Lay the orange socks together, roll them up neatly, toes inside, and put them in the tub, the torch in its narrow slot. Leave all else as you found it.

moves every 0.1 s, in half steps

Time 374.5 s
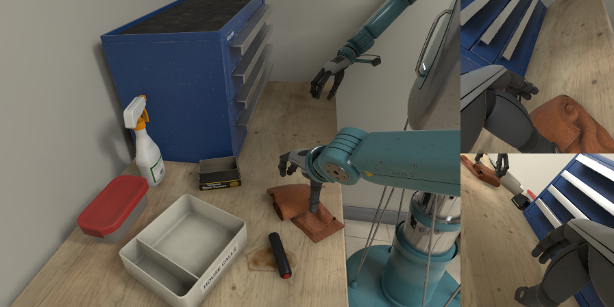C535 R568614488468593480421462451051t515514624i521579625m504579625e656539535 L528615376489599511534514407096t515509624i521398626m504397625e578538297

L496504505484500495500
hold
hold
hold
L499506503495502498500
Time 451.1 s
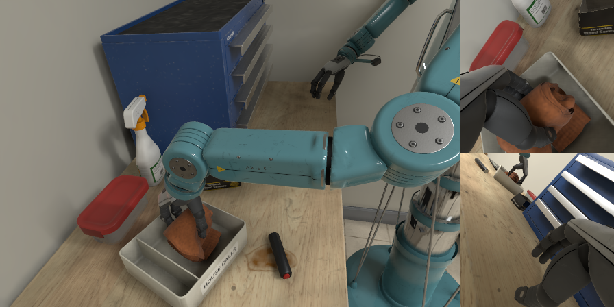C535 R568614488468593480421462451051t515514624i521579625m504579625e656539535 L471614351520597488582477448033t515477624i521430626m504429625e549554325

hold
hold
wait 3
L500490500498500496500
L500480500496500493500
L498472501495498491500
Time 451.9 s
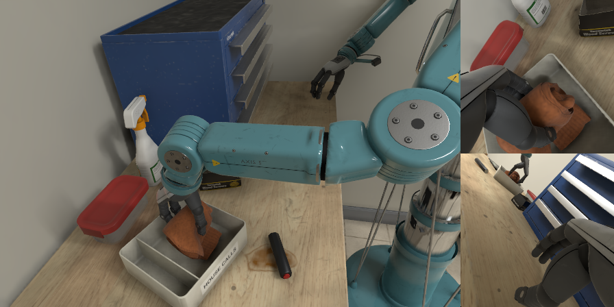C535 R568614488468593480421462451051t515514624i521579625m504579625e656539535 L471612351522597486581474448033t515477624i521430626m504429625e548553326

L498470501494498489500
L501466502493500488500
L501464502491500487500
L504466498491500487500
L508468494492500486500
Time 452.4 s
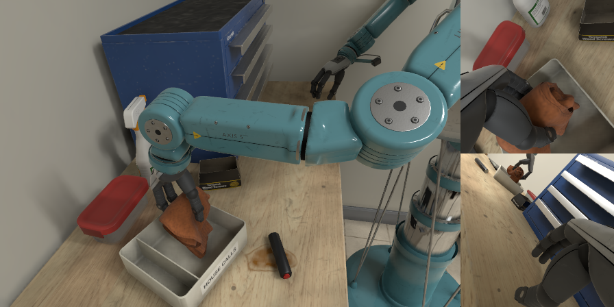C535 R568614488468593480421462451051t515514624i521579625m504579625e656539535 L472603351532593480578462451033t515477624i521430626m504429625e543548328

L515472490491500484500
L520478487490500485500
L521484484490500485500
L523490483492500486500
L522496486493500488500
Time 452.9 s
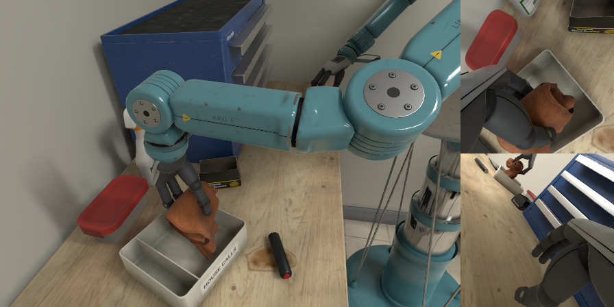C535 R568614488468593480421462451051t515514624i521579625m504579625e656539535 L477598347544586473573449454033t515477624i521430626m504429625e540545329

L518500488494500489500
L510498493
L504498498
hold
hold
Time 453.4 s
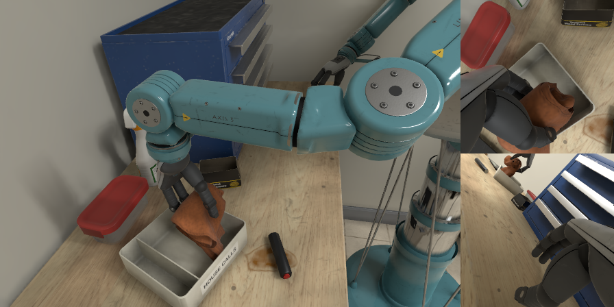C535 R568614488468593480421462451051t515514624i521579625m504579625e656539535 L480598345548583471570444456033t515477624i521430626m504429625e541545328

hold
hold
hold
hold
hold
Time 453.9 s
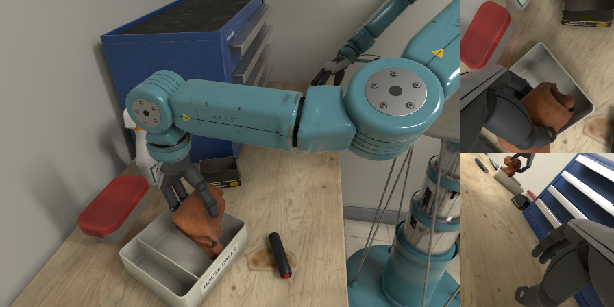C535 R568614488468593480421462451051t515514624i521579625m504579625e656539535 L480598345548583471570444456033t515477624i521430626m504429625e541545328

hold
hold
hold
hold
hold
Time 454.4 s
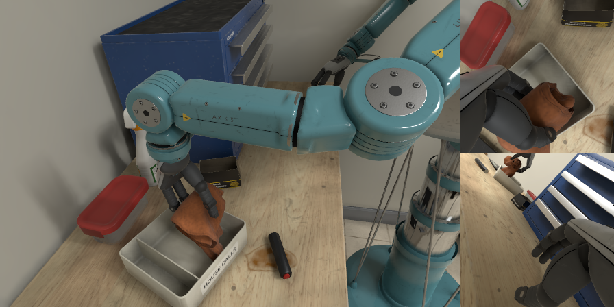C535 R568614488468593480421462451051t515514624i521579625m504579625e656539535 L480598345548583471570444456033t515477624i521430626m504429625e541545328

hold
hold
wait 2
L500506500
L500512500498502501500
L498516501
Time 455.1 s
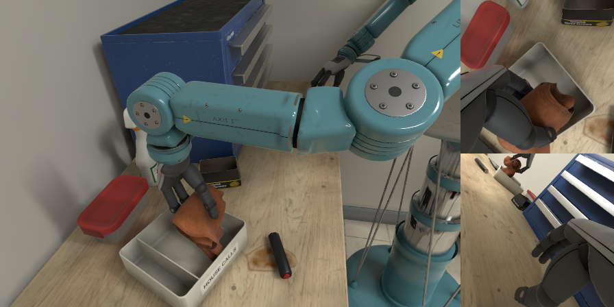C535 R568614488468593480421462451051t515514624i521579625m504579625e656539535 L480599345547583470570444456033t515477624i521430626m504429625e541545328

L496516500
L494518501
L491518505501500502500
L489514508502500504500
L485510510503500505500
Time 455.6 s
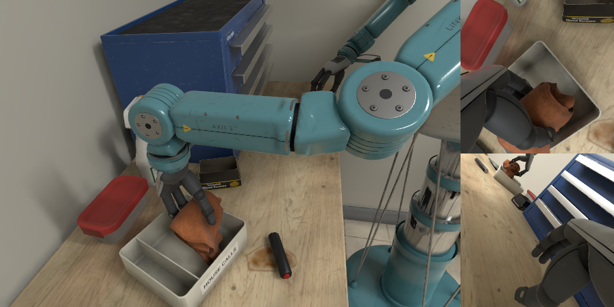C535 R568614488468593480421462451051t515514624i521579625m504579625e656539535 L478603346546584470571445455033t515477624i521430626m504429625e540546331

L483512511504500507500
L485514510504500507500
L486518508505500509500
L488520507506500511500
L492522506507500512500
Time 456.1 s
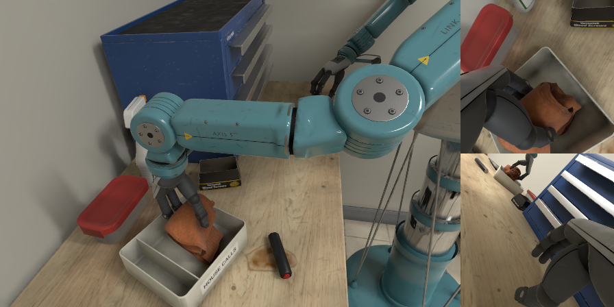C535 R568614488468593480421462451051t515514624i521579625m504579625e656539535 L474607349540588474574452453033t515477624i521430626m504429625e540548333

L492520506508500514500
L494522506510500515500
L496522505511500517500
L496522502511500517500
L496522502511500517500
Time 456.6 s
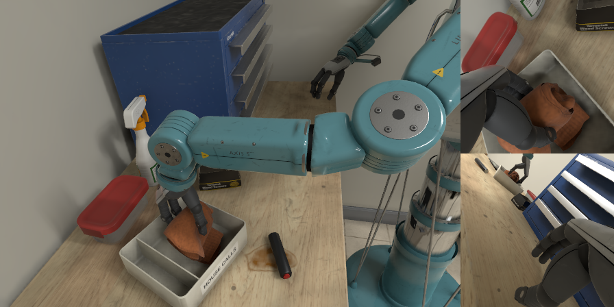C535 R568614488468593480421462451051t515514624i521579625m504579625e656539535 L472613350528594482580467450033t515477624i521430626m504429625e545552329

L496522502511500517500
L498520501509500518500
L500518500509500518500
L502516499510502515500
L500516500509502513500
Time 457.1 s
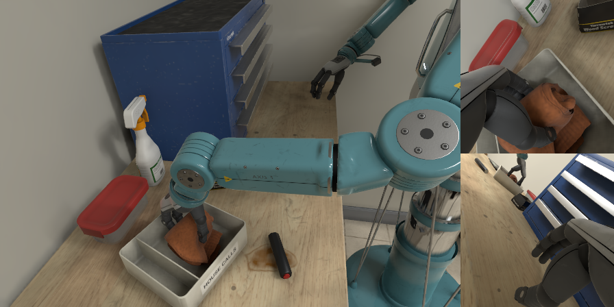C535 R568614488468593480421462451051t515514624i521579625m504579625e656539535 L471618351513599491583484447033t515477624i521430626m504429625e551556324

L500514500509500513500
L502512499508498511500
L502510499506500511500
hold
L500504500501500502500
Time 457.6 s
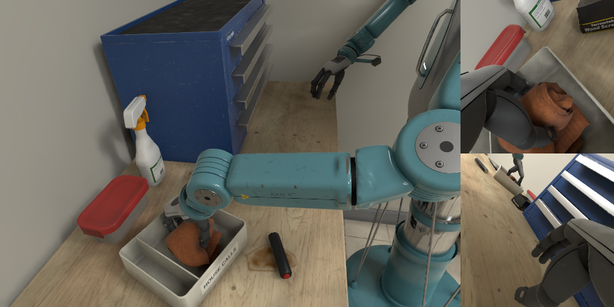C535 R568614488468593480421462451051t515514624i521579625m504579625e656539535 L471621351504600497584495446033t515477624i521430626m504429625e556558322

L500502500
hold
hold
hold
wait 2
L502500499504500507500
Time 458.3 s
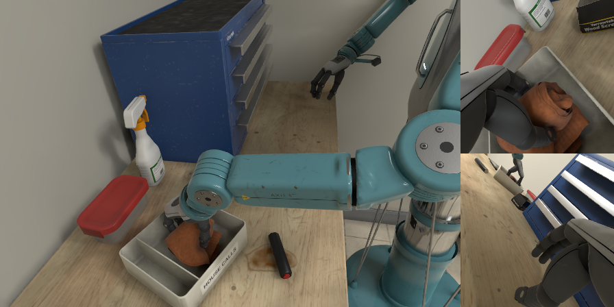C535 R568614488468593480421462451051t515514624i521579625m504579625e656539535 L471621351504600497584495446033t515477624i521430626m504429625e556558322

L505500497508500511500
L509500495510500515500
L506500494511500517500
L506502494512500518500
L507502496512500518500e532510487
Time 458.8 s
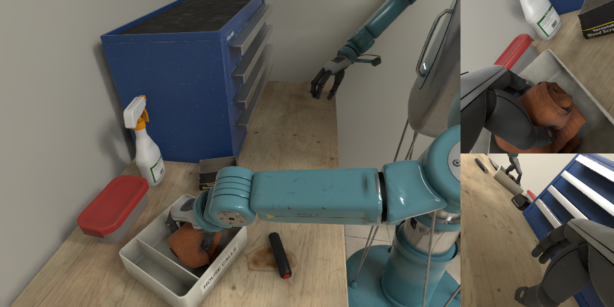C535 R568614488468593480421462451051t515514624i521579625m504579625e656539535 L472621350489599507584513447033t515477624i521430626m504429625e563561319

L507500496511500517500
L506502494510500515500
hold
hold
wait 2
L500500500
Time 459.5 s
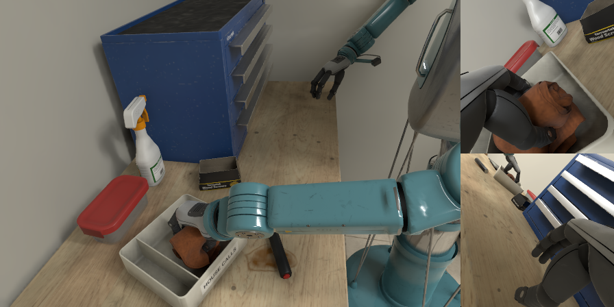C535 R568614488468593480421462451051t515514624i521579625m504579625e656539535 L473621349481597512582523448032t515477624i521430626m504429625e568563318

hold
hold
L501498502494500492500t500506501i500494501m500494501
L501494502488500482500t500518501i500481501m500482501
L498492501486500478500t500526500i500474500m500478501
L498494501486500478500t500522499i500479499m500480500
